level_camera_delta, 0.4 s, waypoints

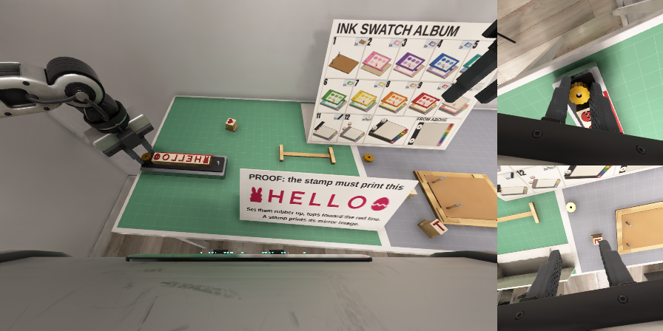R 373 176 246, 0 100 0, 100 0 -3, 47. L -282 372 256, 0 100 0, 66 0 75, 24. Base. Head 0 59. Camera 417, 0 86 52, 100 0 0

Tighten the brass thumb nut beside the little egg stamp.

R500500500 L500500498499500500515 B500500500
